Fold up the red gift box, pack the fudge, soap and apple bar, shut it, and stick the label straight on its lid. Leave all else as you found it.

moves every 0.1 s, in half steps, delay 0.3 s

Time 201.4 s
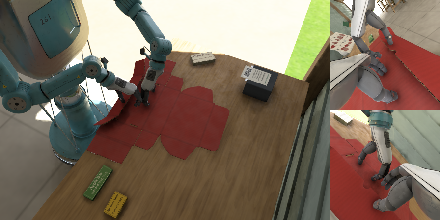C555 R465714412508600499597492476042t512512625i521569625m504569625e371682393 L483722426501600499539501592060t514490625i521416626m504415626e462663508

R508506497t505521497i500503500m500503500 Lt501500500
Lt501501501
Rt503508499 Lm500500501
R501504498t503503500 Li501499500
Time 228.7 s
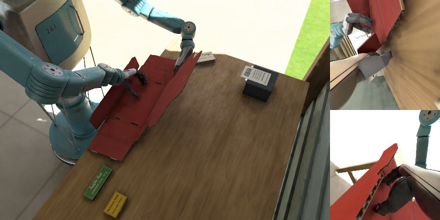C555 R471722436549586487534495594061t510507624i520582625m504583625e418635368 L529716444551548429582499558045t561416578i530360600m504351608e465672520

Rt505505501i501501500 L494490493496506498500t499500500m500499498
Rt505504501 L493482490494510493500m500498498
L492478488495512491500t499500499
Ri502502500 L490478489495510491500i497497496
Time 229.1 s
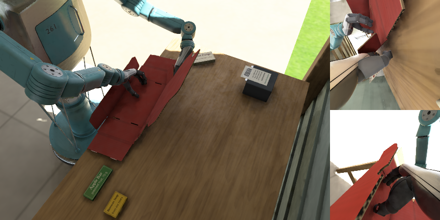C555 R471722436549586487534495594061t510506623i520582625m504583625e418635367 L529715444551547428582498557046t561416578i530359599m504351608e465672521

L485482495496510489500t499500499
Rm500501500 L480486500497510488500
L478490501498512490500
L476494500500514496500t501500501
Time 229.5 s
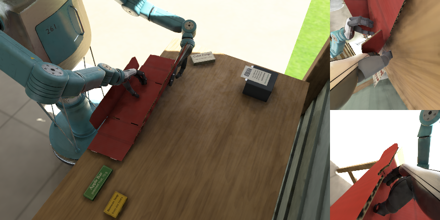C555 R471722436549586487534495594061t510507624i519582625m504583625e418635368 L528710442549540423586493551046t560416577i530360601m504350606e465671521

L475498502503514497500t502500501
L474500504506512496500e501498518
L472502503507512494500
L474504504509510495500
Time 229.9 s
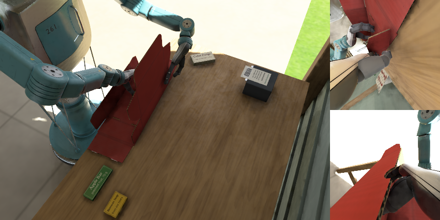C555 R472722436549586487534495594061t511508624i520583625m504584625e418636368 L524708442545536418589486543046t560416577i528360600m504349606e464673523

L481506502
hold
L490508502502504501500
hold
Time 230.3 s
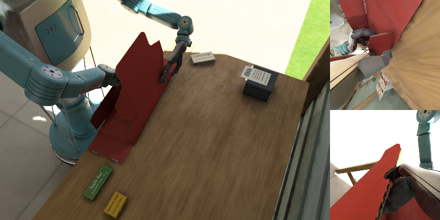C555 R471722436549586488533494594060t512508624i520582625m504584625e418636367 L520707442542538418591480537045t561416578i525362603m504349606e464672526

hold
hold
L486508502503504497500
L480508504506504496500
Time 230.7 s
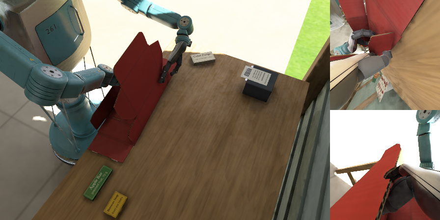C555 R471722436549586488533494594060t512508624i520582625m504584625e418636367 L520707442542538417591480537045t561416578i525363603m504349606e464672527

L475510506509504495500
L473510505510504493500
L472512505510502493500
L471514506508502493500
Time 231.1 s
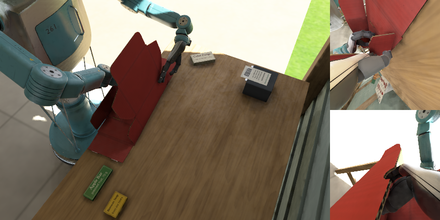C555 R471722436549586488533494594060t512508624i520582624m504584625e417636367 L518706442542538418591477536044t561416578i524364604m504349606e463672528

L472514507506500492500
L482506510504498491500
L485508509
hold
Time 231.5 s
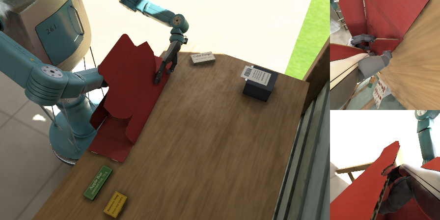C555 R471722436549586488533494594060t511508624i521583625m504584625e418636367 L514707443544540420589470534045t561416578i525363603m504350606e461674532

hold
hold
L489510504503500497500
L486510507504500495500
L483512508503500493500
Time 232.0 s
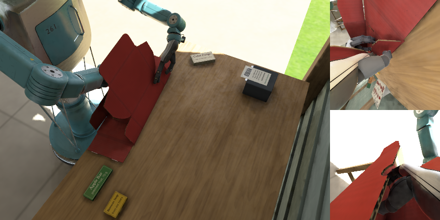C555 R471722436549586488533494594060t511508624i521583625m504584625e418636367 L513706444547539421587467535044t561416578i524364604m504350606e459674535

L483512508503498493500
hold
L489514504
L490514502
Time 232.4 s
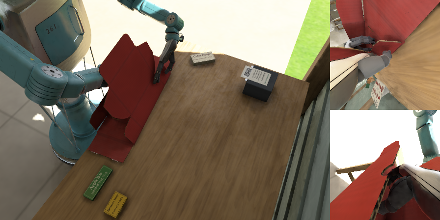C555 R471722436549586488533494594060t511508624i521583625m504584625e418636367 L512706444550538422586463537044t561416578i523364604m503350606e458675537

hold
hold
hold
hold
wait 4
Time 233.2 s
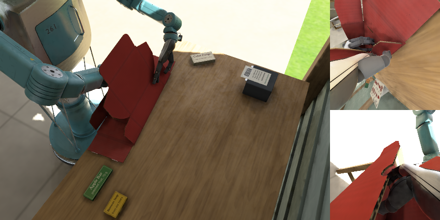C555 R471722436549586488533494594060t512508624i521583625m504584625e418636367 L511706445551537423584462538044t561416578i522365605m503350606e457675539

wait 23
L509514495499508511500
L526514488494512522500
L534510487489508524500
L535506490488502521500
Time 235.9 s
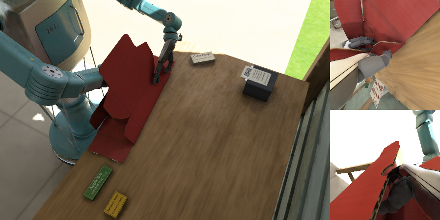C555 R471722436549586488533494594060t512508624i521583625m504584625e418636367 L511706445551537423584462538044t561416578i522365605m503350606e457675538

L538506493488492516500
L539508496489484515500
L538516498494480517500
L538520500501480518500
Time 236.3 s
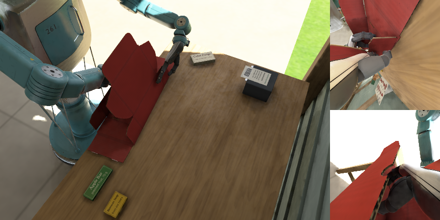C555 R471722436549586488533494594060t512509624i521583625m504584625e418636367 L518707442541538417591479536047t561416578i526358598m504350606e463673528

L532524508502484514500
L525524514499488511500
L521528521498490508500
L520526524497492505500
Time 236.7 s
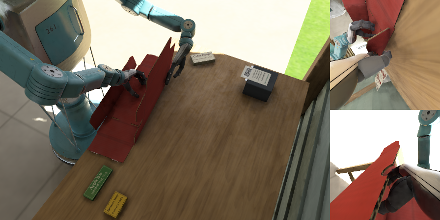C555 R471722436549586488533494594060t512509624i521583625m504584625e418636367 L526710442547540421587493548048t561416578i527357597m504349606e465671521

L514518522498494504500e493508472
L505512513e486514469
L500510504501498503500e491508485
L502504501
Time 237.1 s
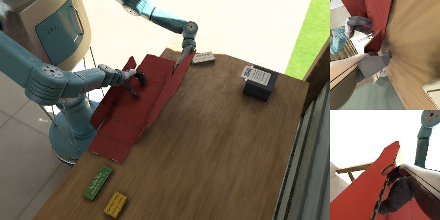C555 R471722436549586488533494594060t512509624i521583625m504584625e418636367 L531715446550542424584499555048t561416578i527357596m504350606e467670519

hold
hold
hold
L502502501
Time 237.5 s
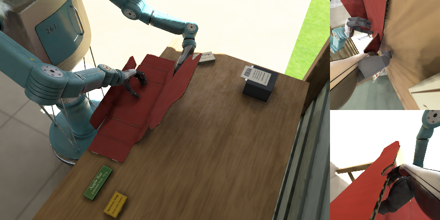C555 R471722436549586488533494594060t512509624i521583625m504584625e418636367 L531717448551542425583500556048t561416578i527357596m504349606e465671515

hold
hold
L500502509513496506500
L500500520526492510500
L498498523529492509500
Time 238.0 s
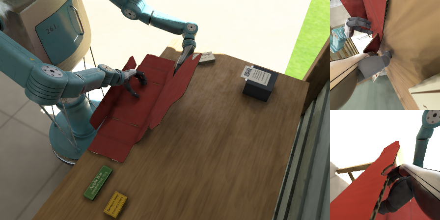C555 R471722436549586488533494594060t512509624i521583625m504584625e418636367 L531717448551543425583500556048t561416578i527357596m504350606e465672515

L495496524527492508500
L496496527525492507500
L497496530524492505500
L498496534523494502500
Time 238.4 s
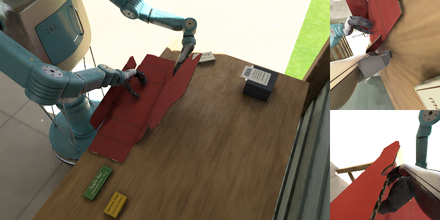C555 R471722436549586488533494594060t512509624i521583625m504584625e418636367 L531717451552556435580495559048t561416578i527357596m504349606e463674519

L499494537523496502500
L499492537522496501500
L498488534520496500500
L492488532513498500500
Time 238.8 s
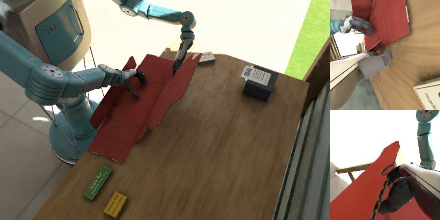C555 R471722436549586488533494594060t512509624i521583625m504584625e418636367 L530716459553568450577486562048t561416578i527357596m504350606e462674526

L487490527
L478490525
L469490519
L465492508
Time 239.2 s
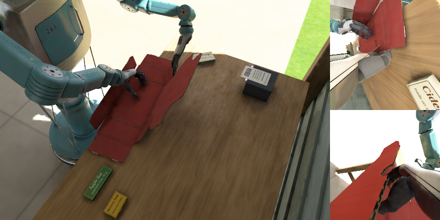C555 R471722436549586488533494594060t512509624i521583625m504584625e418636367 L529714467554574461575477562048t561416578i527357597m504350606e461673532

L464492497
L466492489
L468492483
L471494476
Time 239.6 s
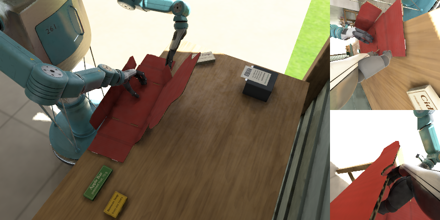C555 R471722436549586488534494594060t512509624i521583625m504584625e418636367 L523712471555575462575477562047t561416578i527357597m504350607e457675538

L474496470
L479498468
L485500465
L489502462
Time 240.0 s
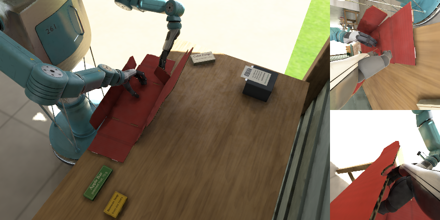C555 R471722436549586488534494594060t512509624i521583625m504584625e418636367 L516710467555574462575477562047t561416578i527357596m504351608e454677540

L492504461
L497506463
L501510465
L508516464
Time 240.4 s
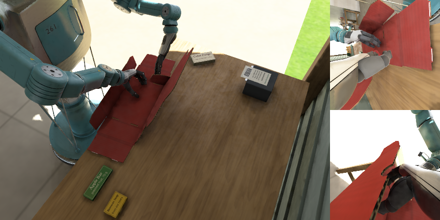C555 R471722436549586488534494594060t512509624i521583625m504584625e418636367 L512710460554575461575477562047t561416578i527357596m504350607e453679536

L511518466
L509510480
hold
L503502499
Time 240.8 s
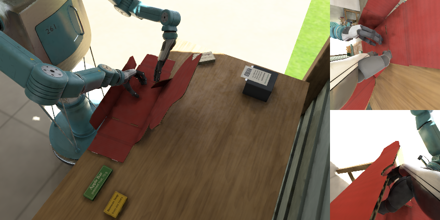C555 R471722436549586488534494594060t512509624i521583625m504584625e418636367 L511712452554575461575477562048t561416578i527357596m504350606e455679530

hold
hold
L507506490
L510512483
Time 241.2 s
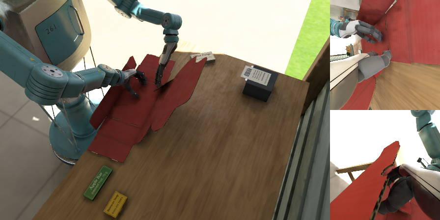C555 R471722436549586488534495594060t512509624i521583625m504584625e418636367 L512713449554575461575477562048t561416578i527357596m504349606e455679528

L507510485
hold
L492496512
L486488526
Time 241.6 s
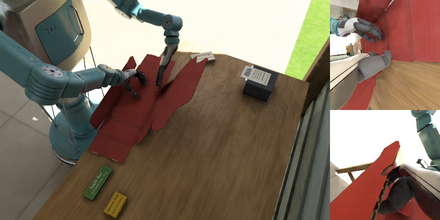C555 R471722436549586488534494594060t512509624i521583625m504584625e418636367 L513714447554575461575477562048t561416578i527357596m504349606e456679526

L486482540
L492480547
L499484550
L508490550
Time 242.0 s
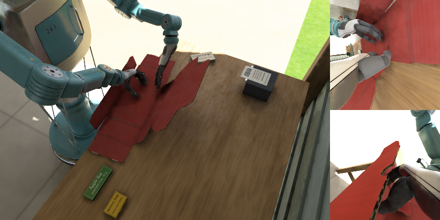C555 R471722436549586488534494594060t512509624i521583625m504584625e418636367 L512713449554575461575477562048t561416578i527357596m504349606e455679528

L515494549
L518500546
L527504541
L532504535
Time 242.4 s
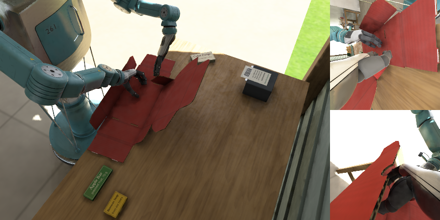C555 R471722436549586488534494594060t512509624i521583625m504584625e418636367 L511709460554574461575477562048t561416578i527357596m504349606e453678537

L524502520
hold
L502502501
hold
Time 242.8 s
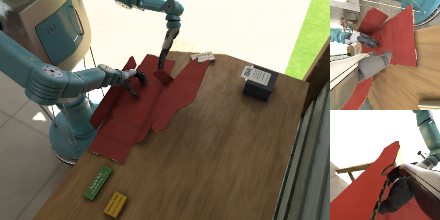C555 R471722436549586488534494594060t512509624i521583625m504584625e418636367 L516709469554575461575477562048t561416578i527357596m504349606e454676542

R502512496 L498502504502498501500
R502502496 L487504527500486504500
R501492494 L473504554498476508500
R500482496 L463504562498472510500
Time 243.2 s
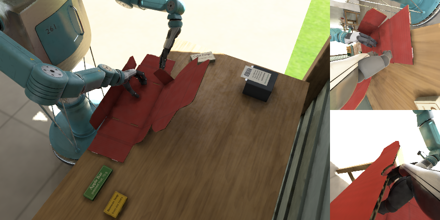C555 R471722436549586488534494594060t512509624i521583625m504584625e418636367 L517709470554575461575477562048t561416578i527357596m504349606e455675542

R499478497t501499500 L459502560498476508500
R499484493 L459504556499482506500e444502549
R499490488501500503500 L460506554500488504500e444500545
R496492480504500511500 L453506553499492502500
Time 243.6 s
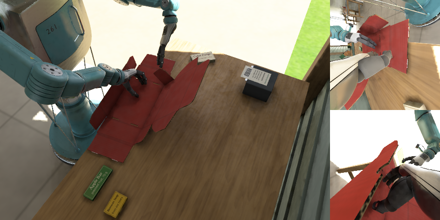C555 R471720435548587487534495594059t514510624i521584625m504584625e418634367 L512710480556577469566481573048t561416578i527357596m504349606e447676551

R493492468507502519500 L447506553
R488494455508502526500 L445506552
R487496448508502530500 L445506547
R487496448508502530500 L440506539
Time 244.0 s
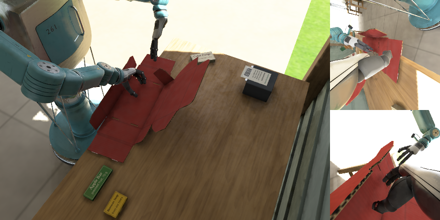C555 R471718433545588488534495594060t515509624i521584625m504584625e418629365 L503711492556579475559484579048t561416578i527357596m504349606e435676562

R489500451508502530500 L433508526e431490521
R491516456507500528500 L426510517e425494514
R494528464505500522500 L425512510e428492509
R498528479503500512500 L442514493e447496500
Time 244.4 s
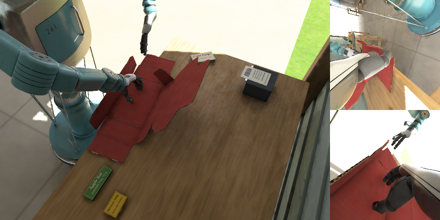C555 R467717422526596493536497593060t515509624i521584625m504584625e417619363 L490712502556579475559484579048t561416578i527357596m504349606e421672571

R501522494 L459512474e473506492
R500518500499500502500 L469510448e492522479
R500512500 L474508431e504532467
R498512499t501501500 L486504449
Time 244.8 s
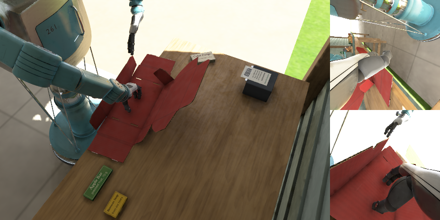C555 R465721415511599498537498593060t515509624i521584625m504584625e420617367 L475714504556579475559484579048t561416578i527357596m504349606e406671573

hold
Rt501502500i499501500
L500502500
L504502500
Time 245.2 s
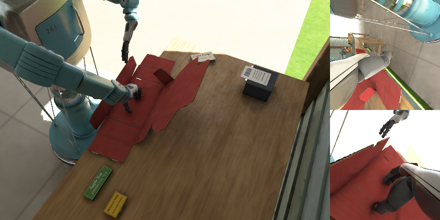C555 R465722415510599497537499593061t514508624i521584625m504584625e420617367 L470716493557579475558483579048t561416578i527357596m504349606e405676568

Ri500501501 L522498501
Rt502502501 L539492502
L544490500
L544490496
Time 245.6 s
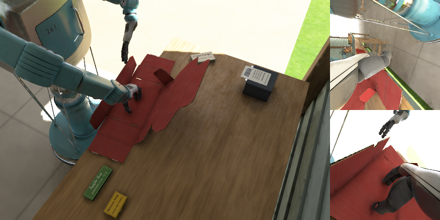C555 R465722415510599497537499593061t514508624i521584625m504584625e420617367 L470716492556579475559484579048t561416578i527357596m504349606e405676568

Rt502503500 L543492487
Rt503503500i500502500 L542494480
L536494475e539514474
L531494470500500500500m499501501e533516471
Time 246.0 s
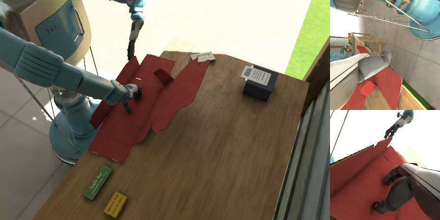C555 R465722415510599497537499593060t514509625i521584626m504584625e420617367 L478714492556579474559484579048t561416578i527357596m504349605e414677567

L522496462
L516496455
Rt503503500 L511498452499504502500
L510502454501510503500
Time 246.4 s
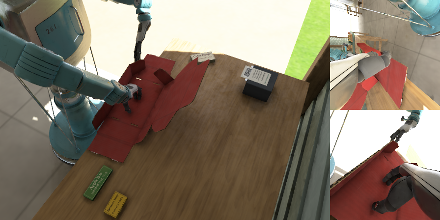C555 R465722415510599497537499593060t515509624i521584626m504584625e420617367 L486713487556579474559484579048t561416578i527357596m506349606e422679562

L507506455501512503500
L505506456501512503500
L504506453501514503500
L505504452501512503500
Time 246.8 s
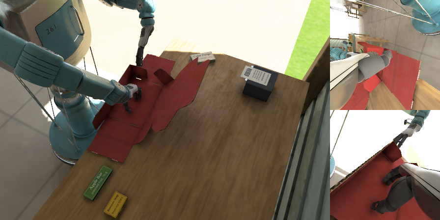C555 R465722415510599497537499593060t515509624i521584626m504584625e420617367 L488712477554579472562484576048t561416578i527357596m505350606e430682555

L504504453500510504500
L502506457500510504500e519508458
Rt503504500 L496506461
L486506467500502500500
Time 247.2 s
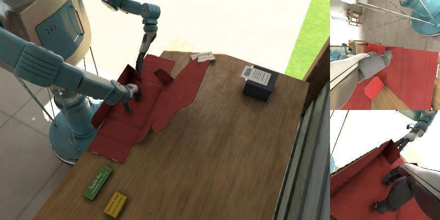C555 R465722415510599497537499593060t515509624i521584626m504584625e420617367 L489714467550581468570484570047t561416578i527357596m504350607e437683548

L475508478
L467508485
L468508492
Rt504504500i499502499 L476508495
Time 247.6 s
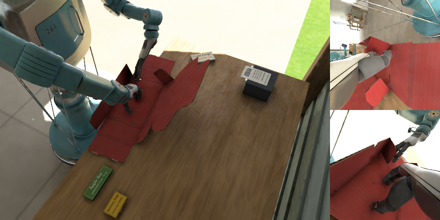C555 R465722415510599497537499593060t515509624i521584626m504584625e420617367 L488715459547581466573486566047t561416578i527357597m504350606e440685540

L486506498
L496504498
L516498503
Ri500500501 L536492508
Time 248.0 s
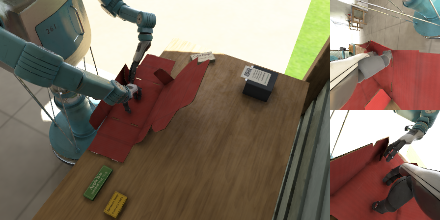C555 R465722415510599497537499593060t515509624i521585625m504584625e420617367 L482716456547581466573486567047t561416578i527357597m504350606e436686541

Rt503503501 L542490515
Ri500499501 L536490521
L522492530500498500500
L508494539501494498500
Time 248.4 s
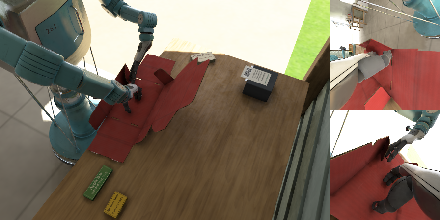C555 R465722415510599496537500593060t515510624i521586625m504584625e420617368 L484716457547581466573486567047t561416578i527357597m504350606e438686541

Ri501499500 L500494544499492497500e476498533
L497494545499490497500
L499496546499488497500
Rt502503500 L501498547499488497500
